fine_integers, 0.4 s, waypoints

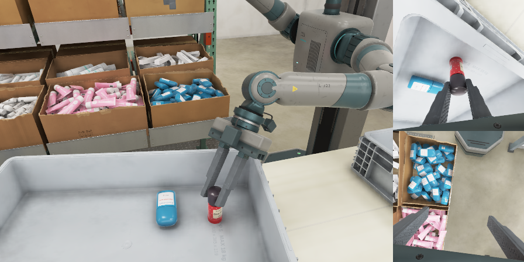R 710 -141 1197, 0 0 -100, 0 100 0, 128. L 773 645 895, 49 28 -82, -49 87 0, 32. Camera 922 1092 1347, -21 -83 -51, -97 26 -2
71013,-14126,119674,0,-31398,23,12800,77274,64458,89475,-6523,24656,2024,3233

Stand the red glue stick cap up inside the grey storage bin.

71057,-14097,119652,0,-31407,15,12800,77321,64432,89208,-6648,24730,2058,6033
